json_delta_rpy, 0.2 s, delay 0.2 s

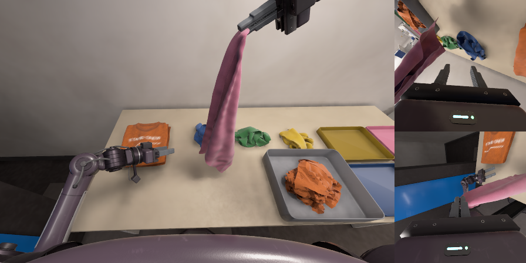R 498 -103 665, -16 85 -50, 8 -49 -87, 2. L 466 129 228, 49 -74 -47, 53 68 -52, 50. Base. Head 0 50. Camera 132 0 757, 64 0 -77, 0 -100 0

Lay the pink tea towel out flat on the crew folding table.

{"right": {"grip": 0.00}, "left": {"position": {"x": -0.6, "y": -3.5, "z": 1.6}, "rotation": {"roll": -3.9, "pitch": 5.9, "yaw": 2.3}}}
